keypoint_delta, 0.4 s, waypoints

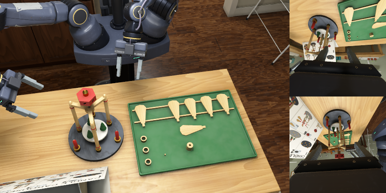R -359 825 594, 71 70 3, -4 1 100, 110. L -55 849 730, -11 77 -63, 99 0 -17, 63. Base. Camera 1082, 0 80 60, 100 -1 0

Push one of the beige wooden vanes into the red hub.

R500500500 L518652478545511541554512487
